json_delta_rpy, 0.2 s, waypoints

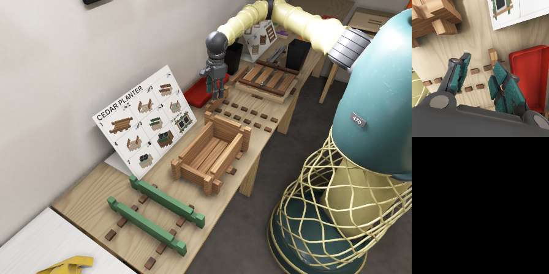R 500 -480 163, 0 0 -100, 6 -100 0, 47. Camera 915 410 854, -27 -65 -71, -92 38 0

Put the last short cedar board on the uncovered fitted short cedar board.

{"arm": {"position": {"x": -37.2, "y": -67.8, "z": -25.8}, "rotation": {"roll": 0.1, "pitch": 0.2, "yaw": 24.9}}}
